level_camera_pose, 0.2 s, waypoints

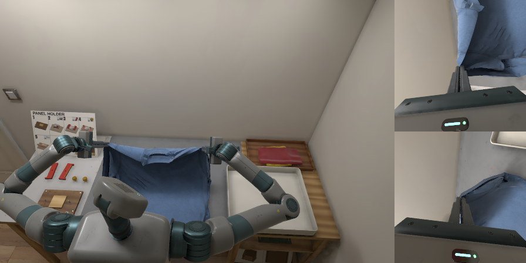R 55 1021 904, -34 67 66, -4 69 -72, 4. L -474 1023 930, 40 67 63, -4 70 -72, 2. Base. Camera 1349, 1 70 71, 100 -2 0
R514755476466567566496569428004 L382756482540567563496570428002 B500500500

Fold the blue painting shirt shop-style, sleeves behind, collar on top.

R514756477466567566496569428000 L381756483540567563496570428001
